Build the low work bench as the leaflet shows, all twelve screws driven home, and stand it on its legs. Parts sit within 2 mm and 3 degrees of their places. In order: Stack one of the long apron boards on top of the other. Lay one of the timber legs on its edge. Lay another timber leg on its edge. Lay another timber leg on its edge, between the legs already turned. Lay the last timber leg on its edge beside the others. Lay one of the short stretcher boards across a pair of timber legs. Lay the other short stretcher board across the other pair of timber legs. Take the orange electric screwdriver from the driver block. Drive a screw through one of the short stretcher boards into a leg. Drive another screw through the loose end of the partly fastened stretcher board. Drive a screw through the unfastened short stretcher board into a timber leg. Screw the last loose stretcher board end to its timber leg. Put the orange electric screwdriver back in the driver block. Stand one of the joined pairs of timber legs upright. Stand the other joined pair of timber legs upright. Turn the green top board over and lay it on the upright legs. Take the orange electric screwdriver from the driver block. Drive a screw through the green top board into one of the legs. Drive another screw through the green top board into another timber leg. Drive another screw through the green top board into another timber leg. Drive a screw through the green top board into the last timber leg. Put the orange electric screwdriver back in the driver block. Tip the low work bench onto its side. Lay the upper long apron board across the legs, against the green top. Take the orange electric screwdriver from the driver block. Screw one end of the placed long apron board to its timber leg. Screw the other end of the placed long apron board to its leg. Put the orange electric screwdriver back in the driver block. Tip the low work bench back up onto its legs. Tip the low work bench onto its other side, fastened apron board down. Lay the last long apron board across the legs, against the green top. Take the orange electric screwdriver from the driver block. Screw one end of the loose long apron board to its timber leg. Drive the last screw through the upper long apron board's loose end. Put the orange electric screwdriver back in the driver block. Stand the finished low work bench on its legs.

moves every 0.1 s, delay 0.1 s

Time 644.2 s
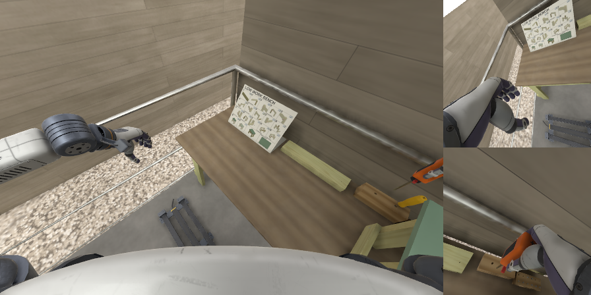C552 R689614315498599510583496556038t513518628i520572629m498570633r490543556l478542551e639539226 L427605328498600500476499403054t515487625i521419626m504418625r487419622l473416609e359554248 E500552

R482445487
R483444489
R484445489e492488479
R486450489
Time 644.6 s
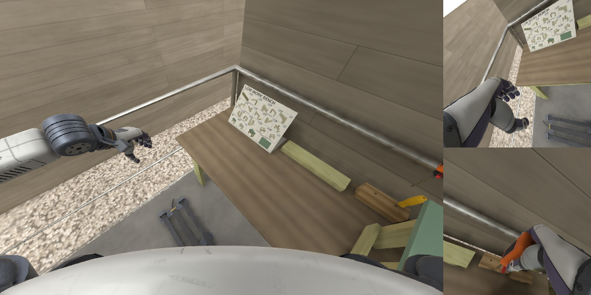C552 R682592310498599510583496556038t513518628i520572629m498570633r490543556l478542551e636529215 L427605328498600500476499403054t515487625i521419626m504418625r487419622l473416609e359554248 E500552

R488457489
R491469491
R493479494
R496489497
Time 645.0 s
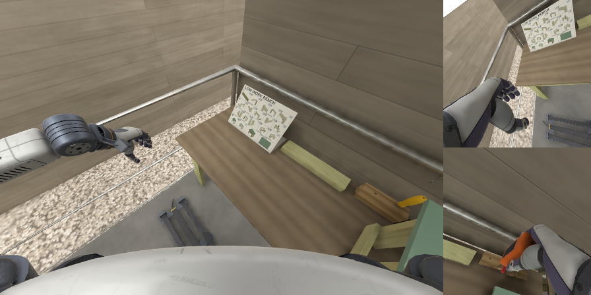C552 R678576306498599510583496556038t513518628i520572629m498570634r490543556l478542551e633526208 L427605328498600500476499403054t515487625i521419626m504418625r487419622l473416609e359554248 E500552

R499495499
hold
hold
hold
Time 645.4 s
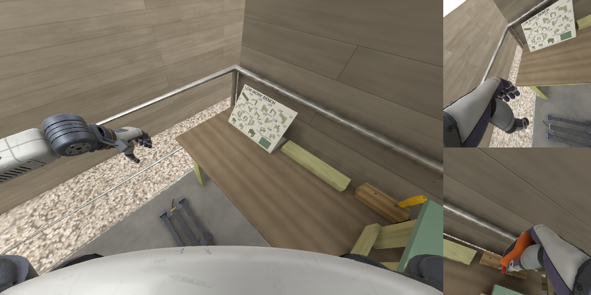C552 R677575305498600510583497556038t513518628i520572629m498570634r490543556l478542551e632525207 L427605328498600500476499403054t515487625i521419626m504418625r487419622l473416609e359554248 E500552

R499496500 L499498500
R499490500e500491501 L499491500e500489500
R500483500e500483500 L499484500e500481499
R500480499e500479500 L500481500e500478499
R499484499e500484500 L500486499e500484500
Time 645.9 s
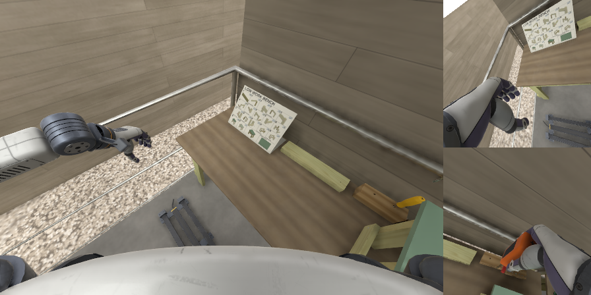C552 R677574306498600510583497556038t513518628i520572629m498570634r490543556l478542551e632525207 L427605328498600500476500403054t515487625i521419626m504418625r487419622l473416609e359554248 E500552

hold
hold
hold
R500498500
